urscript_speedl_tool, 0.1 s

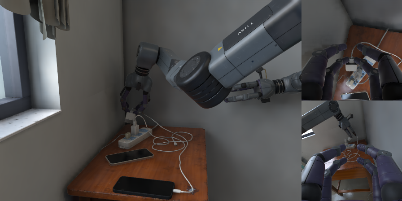R 323 206 1056, -98 18 9, 13 27 95, 29, tips 22 -25 176, 22 24 176, -22 24 176, -22 -24 176. L -83 276 1102, -25 92 31, 97 25 4, 27, tips 22 23 176, 22 -23 176, -22 -15 176, -22 15 176. Camera 1132, 0 21 98, 100 0 0

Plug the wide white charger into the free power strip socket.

speedl(in_tool([0.000, 0.000, 0.000, 0.00, 0.00, 0.00]), a=5) # right
rq_move(205) # right
set_thumb([0.000, 0.000, 0.000]) # right
set_index([0.000, 0.000, 0.000]) # right
set_middle([0.000, 0.000, 0.000]) # right
set_ring([0.000, 0.000, 0.000]) # right
speedl(in_tool([0.013, 0.004, -0.020, 0.31, 0.42, -0.49]), a=5) # left
rq_move(210) # left
set_thumb([0.000, 0.000, 0.000]) # left
set_index([0.000, 0.000, 0.000]) # left
set_middle([0.000, 0.000, 0.000]) # left
set_ring([0.000, 0.000, 0.000]) # left
